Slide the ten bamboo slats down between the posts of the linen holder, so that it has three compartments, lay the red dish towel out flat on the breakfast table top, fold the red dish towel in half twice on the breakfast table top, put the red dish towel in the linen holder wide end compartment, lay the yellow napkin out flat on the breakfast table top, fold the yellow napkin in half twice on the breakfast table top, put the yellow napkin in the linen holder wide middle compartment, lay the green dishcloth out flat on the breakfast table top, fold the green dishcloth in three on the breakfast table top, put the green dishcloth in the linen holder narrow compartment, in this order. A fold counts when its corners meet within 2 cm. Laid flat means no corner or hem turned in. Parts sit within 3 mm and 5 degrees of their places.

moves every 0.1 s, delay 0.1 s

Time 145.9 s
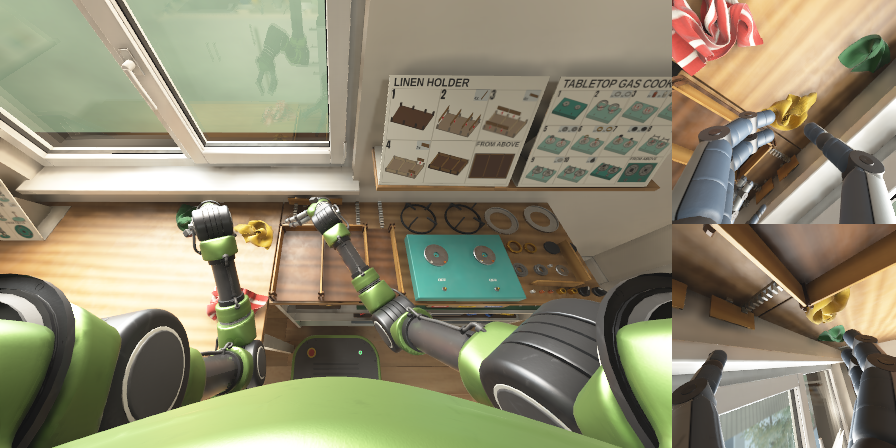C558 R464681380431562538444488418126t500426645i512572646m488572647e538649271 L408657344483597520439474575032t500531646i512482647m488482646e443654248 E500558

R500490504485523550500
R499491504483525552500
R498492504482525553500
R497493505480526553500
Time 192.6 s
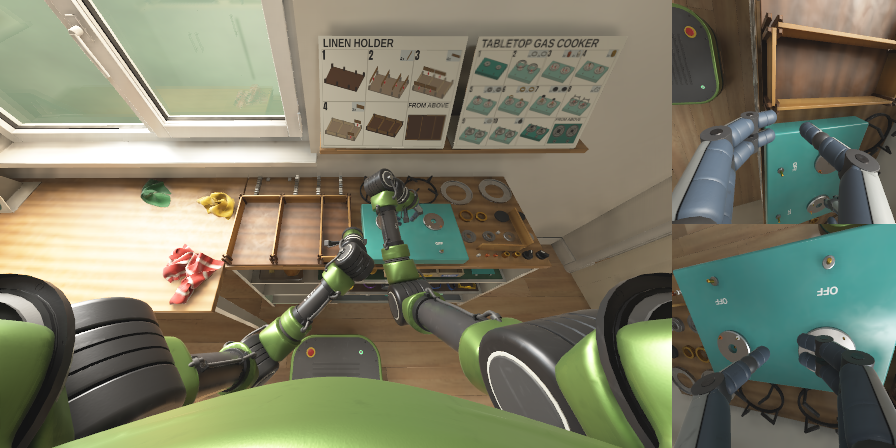C558 R564676366527596500404527500030t500476646i512523647m488523647e547646283 L511677336501596528504472596025t500526645i512483646m488483646e448654249 E500558

hold
hold
B500498500
B501493500
B501485500
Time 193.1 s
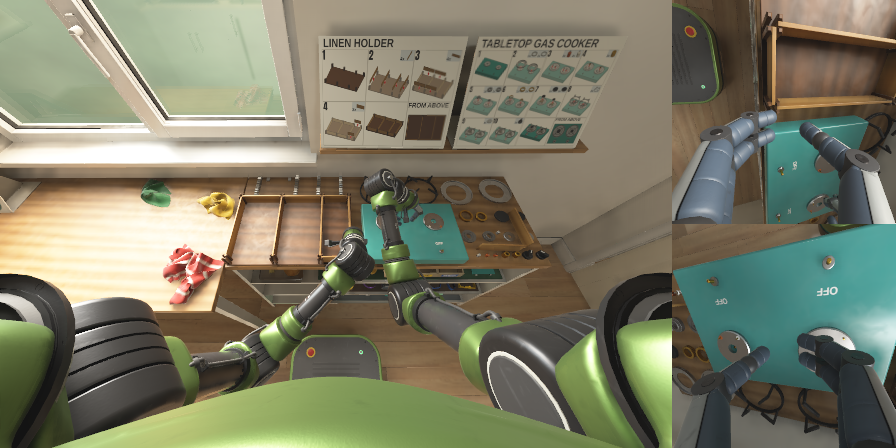C558 R564676366527596500404527500030t500476646i512523647m488523647e547646283 L512677337501596528504472596025t500526645i512483646m488483646e449654250 E500558

B502477500
B503468500
B504461501
B505454501
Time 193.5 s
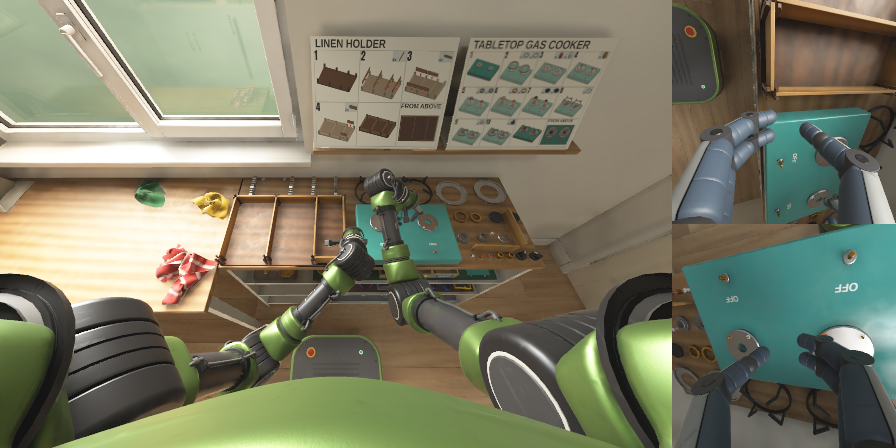C558 R565675366528596500404528500030t500476646i512523647m488523647e548646284 L512677337501596528503472596025t500526645i512483646m488483646e450654250 E500558

B505448501
B506443500
B506439500
B506435501
